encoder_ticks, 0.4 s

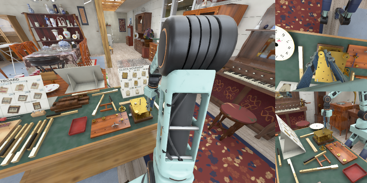R joints 21 12 -2 113 1 55 -43, 416 -161 121, 1 1 -100, -33 94 0, 25. Torso joints 230. Base. Camera 2 103 603, 76 -30 -58, -37 -93 0
2285,2181,2020,3330,2064,2674,1555,25,230,0,0,2048

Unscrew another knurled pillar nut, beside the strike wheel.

2330,2185,2070,3325,2053,2680,1151,0,230,0,0,2048
